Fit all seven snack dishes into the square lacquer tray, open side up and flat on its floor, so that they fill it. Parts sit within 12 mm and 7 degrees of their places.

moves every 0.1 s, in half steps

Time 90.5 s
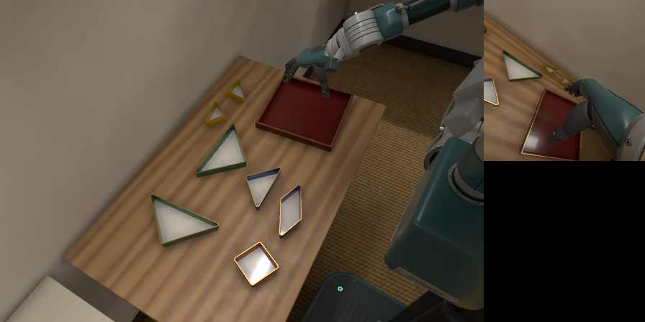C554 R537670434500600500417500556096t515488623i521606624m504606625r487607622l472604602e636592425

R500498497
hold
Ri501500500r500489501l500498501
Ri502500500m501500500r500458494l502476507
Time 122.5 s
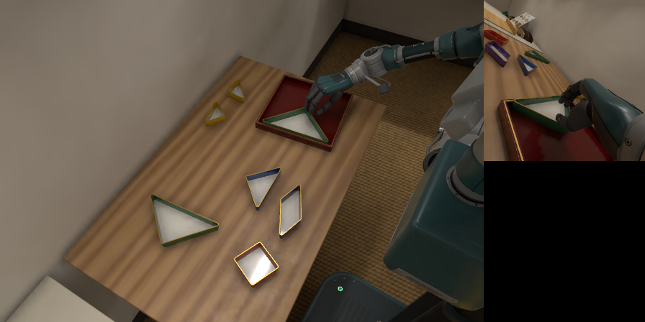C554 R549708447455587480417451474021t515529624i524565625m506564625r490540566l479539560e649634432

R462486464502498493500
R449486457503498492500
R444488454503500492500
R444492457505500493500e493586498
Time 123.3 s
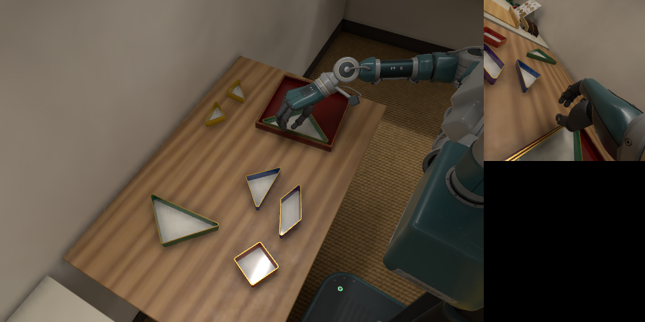C554 R526705429468593485411464471021t515529624i524565625m506564625r490540566l479539560e642660433

R432496443506500489500
R432496441506500489500
R432498440506500489500
R430498442506500489500
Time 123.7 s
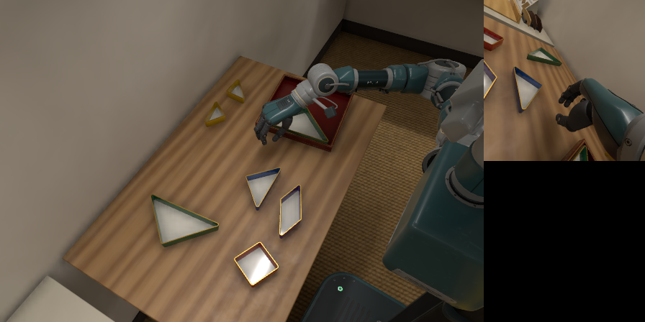C554 R511705416476596488409473469021t515529624i524565625m506564625r490540566l479539560e625671436

R429498443505502487500
R433498445506500489500e402564479
R437498446505500490500e396598446
R439502445503500489500e390602427
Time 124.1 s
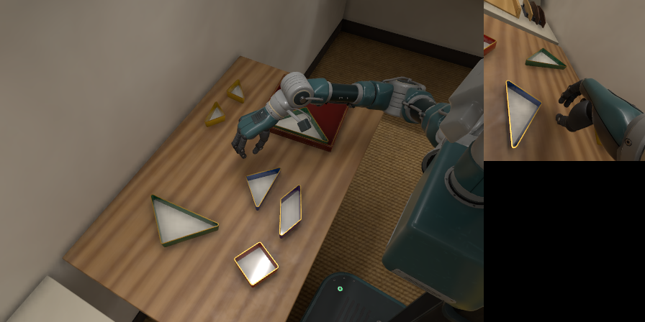C554 R496705405484598492407483469021t515529624i524565625m506564625r490540566l479539560e603686431

R436502445506500489500e387578424
R434500443506500489500e390552427
R434498443506500489500e394530432
R433498445506500489500e401512439
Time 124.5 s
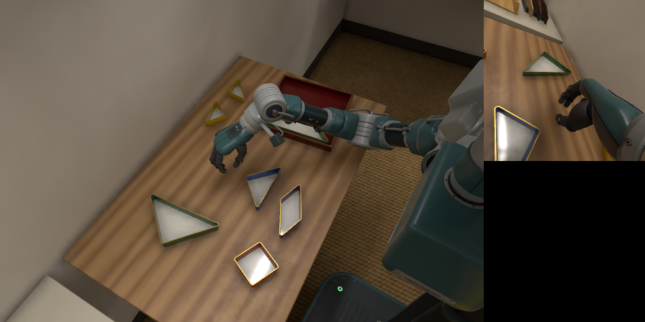C554 R482705393493600495405492468021t515529624i524565625m506564625r490540566l479539560e579698415

R433498445506500489500e406498442
R433500442506500489500e413490441
R432500441506498489500e416482441
R430498442506498489500e419474444
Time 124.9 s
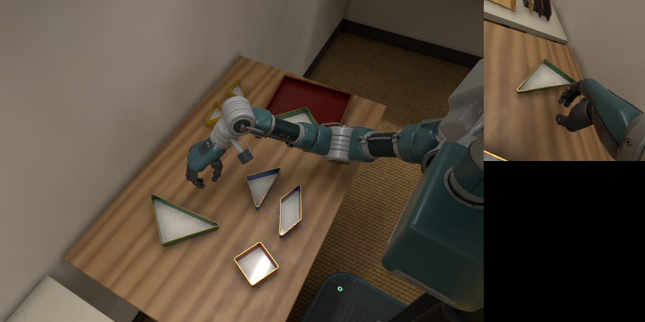C554 R467706381503600499405502467021t515529624i524565625m506564625r490540566l479539560e559696402

R429496443506500489500e422466447
R432498443506500489500e429460449
R434500443507500490500e434454449
R439500445506500492500
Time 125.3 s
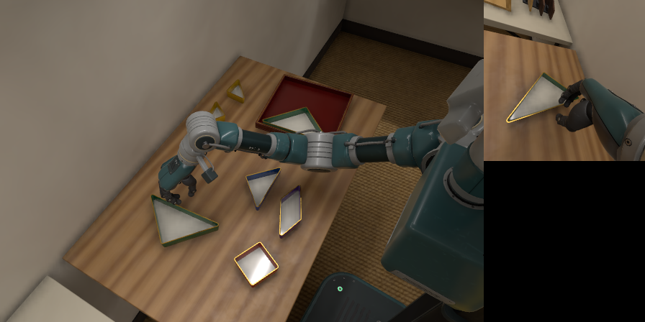C554 R453706370512599503406512467021t515529624i524565625m506564625r490540566l479539560e543688390

R440502447503500492500
R444508454503500492500e448440458
R452514460505500493500e459442467
R464520470e471456475
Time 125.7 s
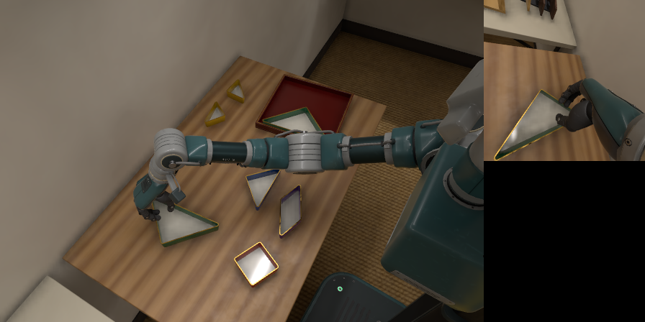C554 R441707360519598506408520468021t515529624i524565625m506564625r490540566l479539560e531675381

R477524481501500499500e484468482
R488526490e493484490
R495524494e499496496
R499516496e500498500
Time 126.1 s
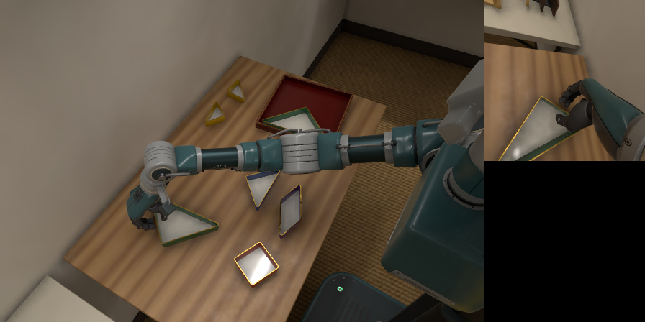C554 R437713357520598507408522468021t515529624i524565625m506564625r490540566l479539560e529671378

R499510499e499494501
Re500496500
R501500499
hold
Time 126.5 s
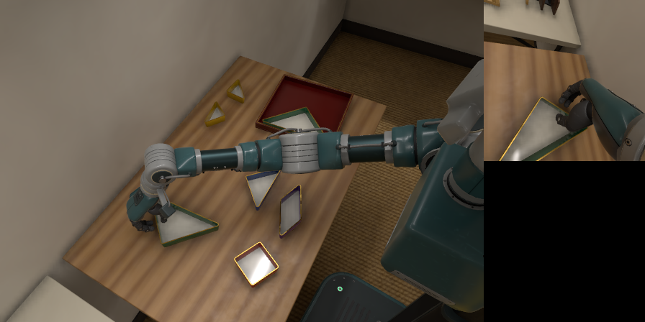C554 R436714356520598507408521468021t515529624i524565625m506564625r490540566l479539560e529670378

hold
hold
hold
R503498500
R504498502
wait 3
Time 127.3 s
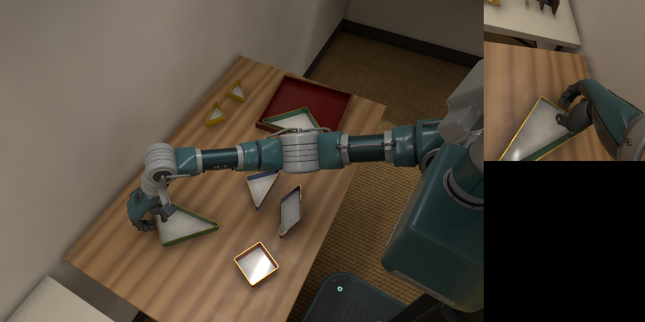C554 R437714357520598507408521468021t515529624i524565625m506564625r490540566l479539560e529671378

R503494497
R503488497500500503500
R504478496498498504500
R507472496498496504500
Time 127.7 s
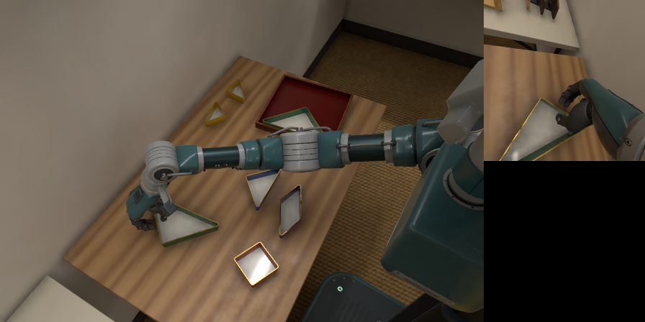C554 R437711356518598506408519467021t515529624i524565625m506564625r490540566l479539560e529671380

R507468496497492506500
R509466495494490508500e508500523
R510468491491488511500e510500532
R510472488491484514500e513500535
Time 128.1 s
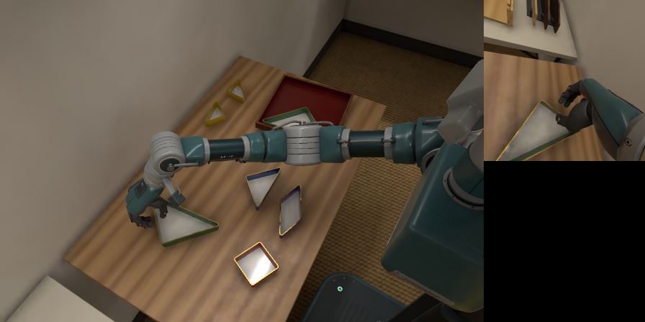C554 R438704355511599503410511458021t515529624i524565625m506564625r490540566l479539560e531671385

R512478484489482515500e514502536
R511482482488480514500e513504529
R511484482487480515500e512504527
R511482482487480515500e514500530
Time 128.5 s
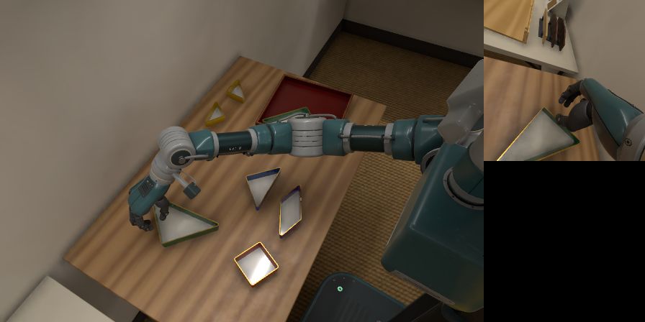C554 R440700351499600495417497445021t515529624i524565625m506564625r490540566l479539560e534672392

R512482484487478515500e514500528
R513484482487478515500e515502525
R513486482487480515500e513510518
R513486482487480515500
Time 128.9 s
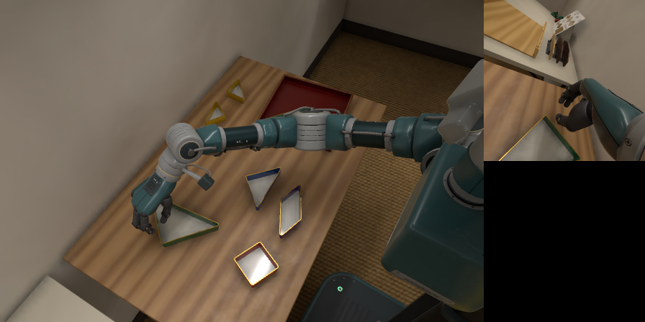C554 R442697347489598485428482434021t515529624i524565625m506564625r490540566l479539560e538673398

R512484484487478515500
R511484485487478515500
R511484485487480515500
R511484482485480514500
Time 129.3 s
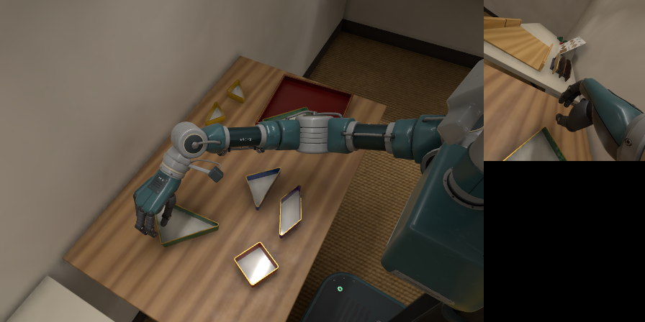C554 R444693343482594473442467426021t515529624i524565625m506564625r490540566l479539560e540677398

R509486483487482512500
R506490486491486511500
R505494490494490508500
R503494494496494504500
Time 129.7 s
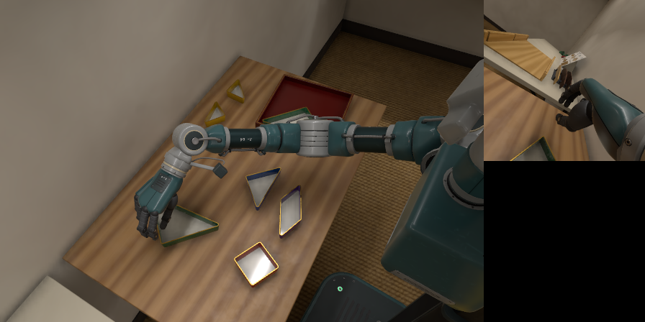C554 R445691341478591464452458423021t515529624i524565625m506564625r490540566l479539560e541680397

R503498497499496501500
hold
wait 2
R502498496
R500494494497500503500
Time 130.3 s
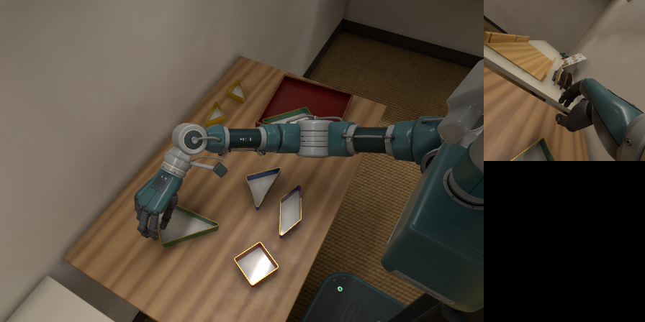C554 R445691340478590464453457423021t515529624i524565625m506564625r490540566l479539560e540680396

R499484490494498508500e500496503
R499474484492496512500e501492507
R498466480489496518500e501492510
R500458476485496522500e504494513
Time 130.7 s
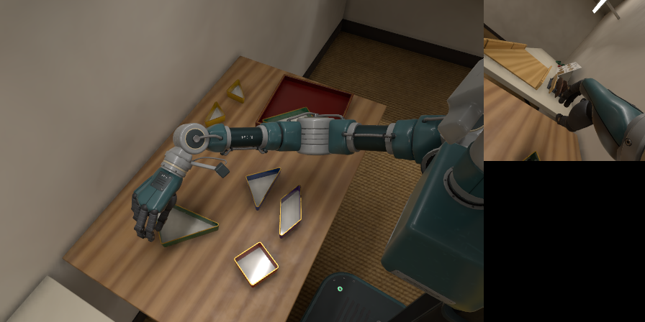C554 R444685337469585457460447425021t515529624i524565625m506564625r490540566l479539560e541679398

R498446474482496528500e506492516
R500440473479496530500e505492517
R502436476475500529500e508492520
R501434480473504527500e509490522
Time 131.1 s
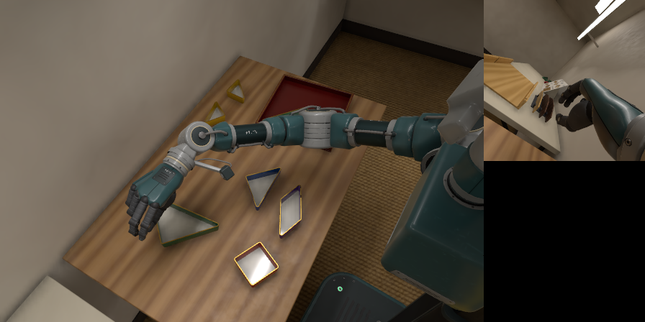C554 R443670331453568443475428435021t515529624i524565625m506564625r490540566l479539560e542677402

R501434486473508527500e510488523
R500440492472512523500e512490525
R499448501475518517500e515490525
R495458510477522510500e515490525
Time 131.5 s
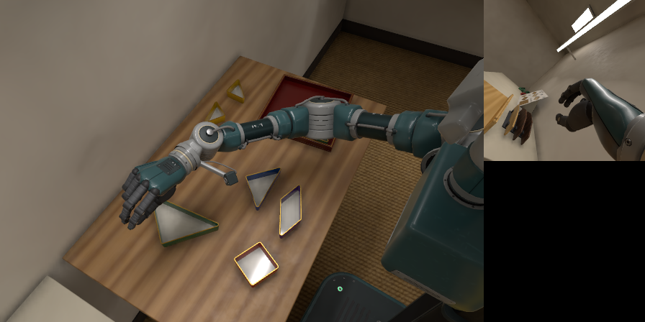C554 R442657331438548438481414452021t515529624i524565625m506564625r490540566l479539560e545674408

R492474518479526503500e515488525
R490494525483530496500e516488526
R489512529489532491500e516488523
R492532532495532483500
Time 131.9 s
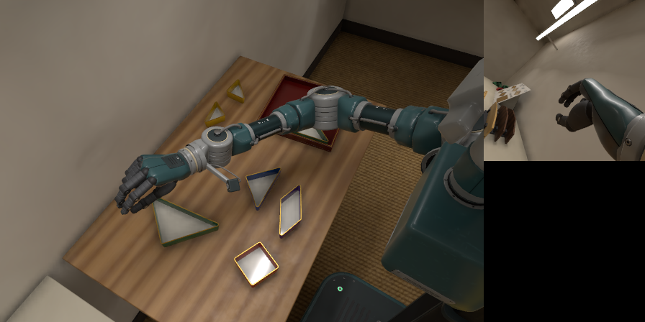C554 R439657338427545449468411468021t515529624i524565625m506564625r490540566l479539560e549671414

R497548535500530476500e516488523
R503560536504528472500e519490523
R511574533508526468500e516488520
R517578530511522465500e515486519
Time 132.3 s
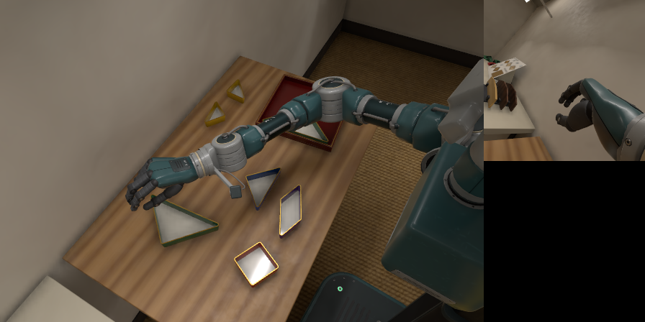C554 R440672346430563466443422474021t515529624i524565625m506564625r490540566l479539560e552668419

R524578527514518465500e511482517
R530574524516512467500e509482516
R533566518513508469500e511486515
R532556514511506474500e508488512
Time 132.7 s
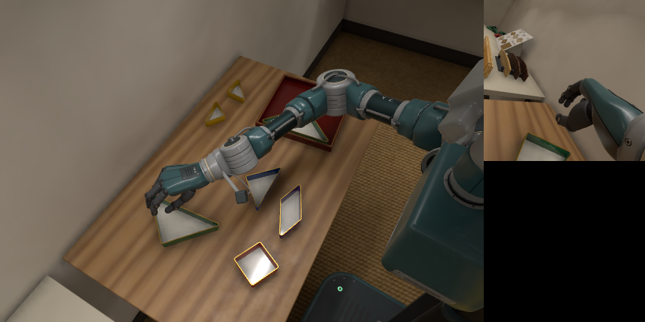C554 R447689352445580479424441473021t515529624i524565625m506564625r490540566l479539560e555666423

R528544510511504479500e505490509
R521530508508504485500e501490504
R514518503505502490500e503494503
Re501498501
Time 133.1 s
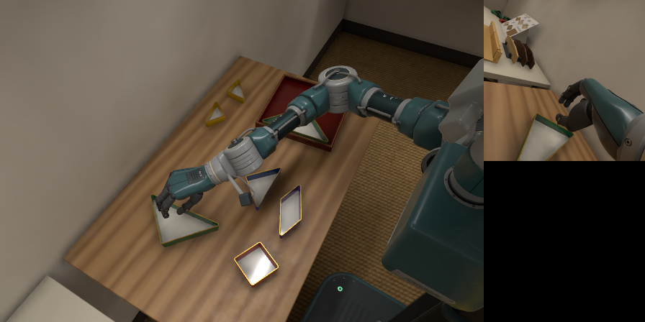C554 R452695354452586484418450472021t515529624i524565625m506564625r490540566l479539560e557664424

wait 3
R500500497
hold
R499500496
hold
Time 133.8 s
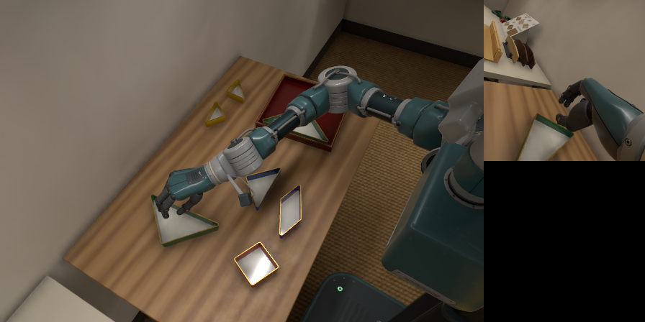C554 R451695354452586484418450472021t515529624i524565625m506564625r490540566l479539560e556664424

hold
R500500497
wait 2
R499502499502500496500
R496506498503500492500
R490508498505500487500
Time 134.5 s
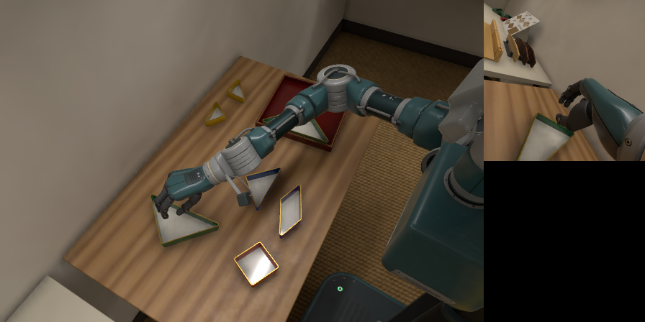C554 R451696354455588484417452472021t515529624i524565625m506564625r490540566l479539560e555663424

R485510498506500483500
R480514496508500479500
R479516498510500475500
R476514498510500472500
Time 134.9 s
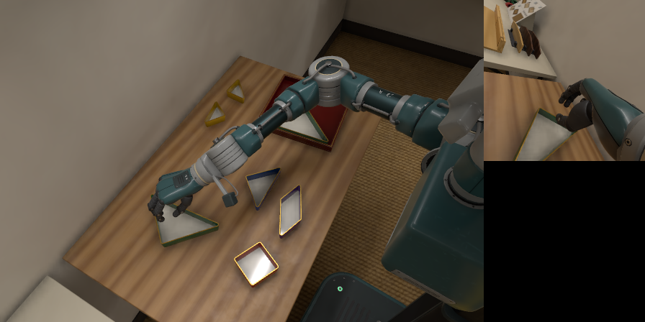C554 R447699354469595489411467469021t515529624i524565625m506564625r490540566l479539560e548653420

R475514499510500472500
R476514500510500475500
R474516502511500474500
R474516502510500472500
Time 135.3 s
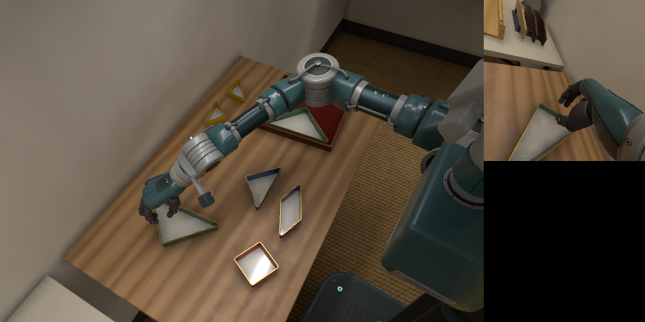C554 R442703355489599497406489468021t515529624i524565625m506564625r490540566l479539560e538645411

R475516499510500472500
R476518498510500475500
R479522498508500476500e467522435
R484526501506500480500e471528439
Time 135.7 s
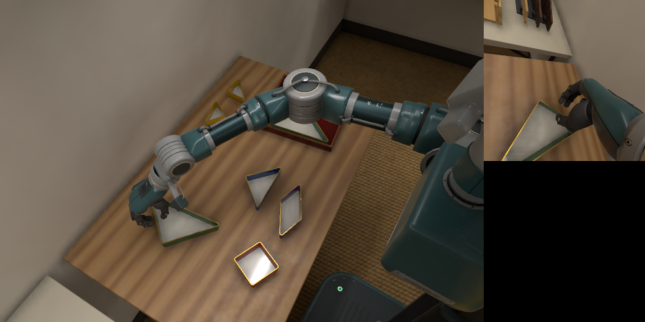C554 R437707356509600503406510467021t515529624i524565625m506564625r490540566l479539560e530647397

R489530502506500486500
R493528501505500493500
R497524500
R500518500
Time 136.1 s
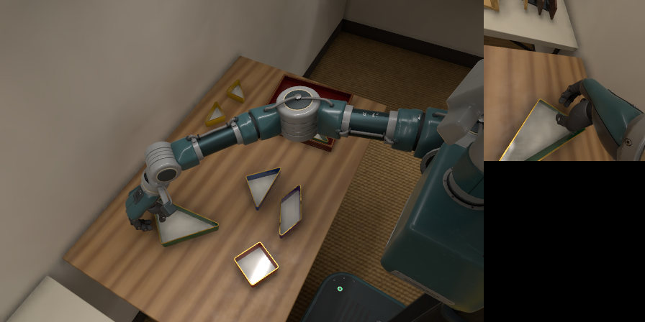C554 R436713356517598506407517468021t515529624i524565625m506564625r490540566l479539560e527651390

R501510499
R501504499
hold
hold
